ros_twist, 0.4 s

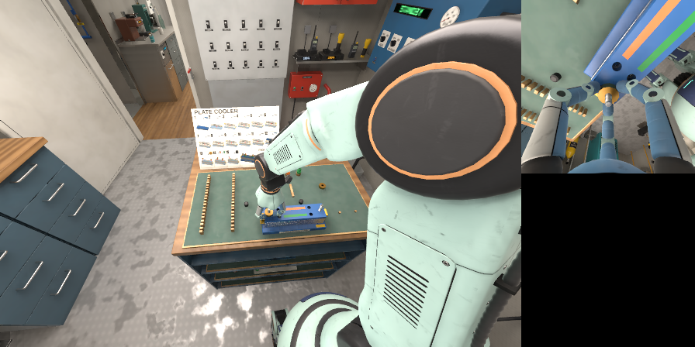R 360 148 107, 0 0 -100, -99 -15 0, 29, tips 0 -22 147, 20 11 148, -20 11 147. Base. Head -5 49. Camera 46 204 680, 66 -5 -75, -8 -100 0

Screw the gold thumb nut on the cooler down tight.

twist: {linear: {x: 0.000, y: 0.000, z: 0.001}, angular: {x: 0.00, y: 0.00, z: -1.37}}
gripper: {position: 0.010}
thumb: {thumb_x: 0.000, thumb_y: 0.052, thumb_z: -0.032}
index: {index_x: -0.070, index_y: -0.039, index_z: -0.051}
middle: {middle_x: 0.065, middle_y: -0.040, middle_z: -0.048}
cmd_vel: {linear: {x: 0.000, y: 0.000}, angular: {z: 0.000}}
head: {pan: 0.00, tilt: 0.00}
